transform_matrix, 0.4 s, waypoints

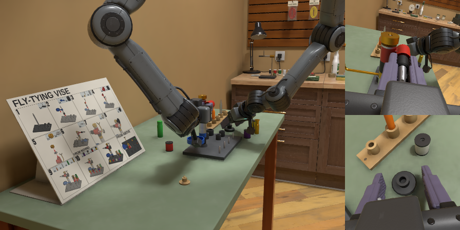R 393 -87 33, 79 9 -60, 11 -99 0, 60. L 188 120 168, 71 -70 0, -70 -71 0, 19. Base. Camera -839 594 424, 92 -32 -24, -33 -94 -3
right matrix: 0.597 0.112 0.794 0.393 0.067 -0.994 0.091 -0.087 0.799 -0.001 -0.601 0.033; gripper: 0.060
left matrix: 0.003 -0.703 0.711 0.188 0.001 -0.711 -0.703 0.120 1.000 0.003 -0.001 0.168; gripper: 0.019
base: 0.000 0.000 0.000

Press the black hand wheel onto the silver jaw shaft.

right matrix: 0.598 0.112 0.794 0.396 0.067 -0.994 0.091 -0.086 0.799 -0.001 -0.602 0.030
left matrix: 0.001 -0.702 0.712 0.189 0.002 -0.712 -0.702 0.119 1.000 0.002 0.000 0.168; gripper: 0.000
